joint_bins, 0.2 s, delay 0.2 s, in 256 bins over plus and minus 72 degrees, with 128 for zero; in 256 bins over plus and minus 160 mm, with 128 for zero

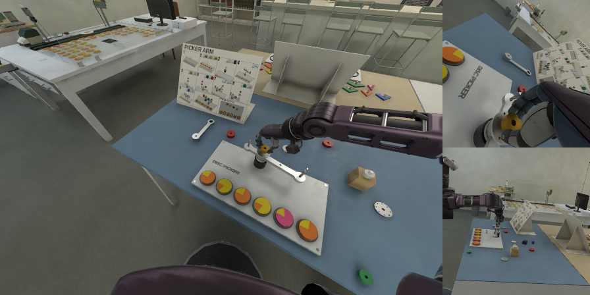R joints 107 48 -115 116 85 -39 17, 469 -74 113, 0 -1 -100, 58 81 -1, 21, tips 12 21 105, 20 55 105, 5 56 105, -9 36 47, -18 35 43. Torso joints 635. Base. Camera 125 13 510, 62 12 -78, 19 -98 0

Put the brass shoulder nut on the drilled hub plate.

127 119 131 133 115 99 179 21 128 128 128 128 128 128 128 128 128 128 128 128 128 128 128 127 128 128 128
